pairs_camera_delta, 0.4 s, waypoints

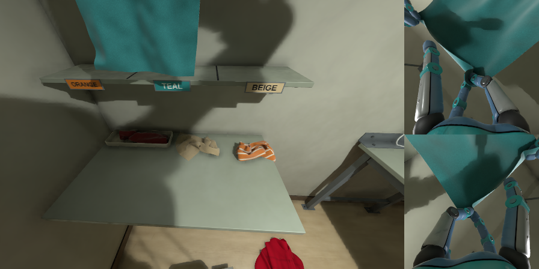R 10 -400 124, -47 -34 81, -12 -89 -45, 0, tips 0 -4 121, 75 0 122, 0 4 120, -75 0 122. L -197 -406 127, 55 -31 77, -14 88 46, 0, tips 0 2 123, 80 0 120, 0 -5 127, -75 0 122. Base. Head -8 40. Camera 1282, 0 -77 -64

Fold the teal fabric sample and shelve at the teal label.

R: position x=+1 y=+0 z=+0 rotation rx=+0.0 ry=+0.0 rz=+0.0 thumb thumb_x=+0 thumb_y=+24 thumb_z=-20 index index_x=+0 index_y=+0 index_z=+0 middle middle_x=+0 middle_y=-31 middle_z=-31 ring ring_x=+0 ring_y=+0 ring_z=+0 | L: position x=+0 y=+1 z=-1 rotation rx=+0.0 ry=+0.0 rz=-0.1 thumb thumb_x=+0 thumb_y=-30 thumb_z=-26 index index_x=+4 index_y=+0 index_z=-3 middle middle_x=+0 middle_y=+46 middle_z=-45 ring ring_x=+0 ring_y=+0 ring_z=+0
